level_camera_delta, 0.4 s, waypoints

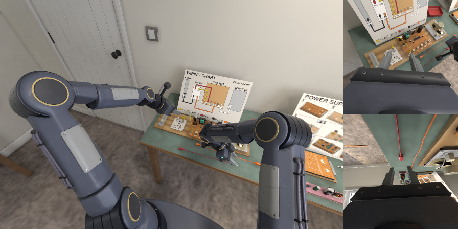R 318 679 335, 67 70 -23, 32 1 95, 36. L 18 518 536, 59 71 39, 56 0 -83, 50. Base. Camera 735, 0 72 69, 100 0 0

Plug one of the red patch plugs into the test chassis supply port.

R506538501501501501488 L500500500 B500500500
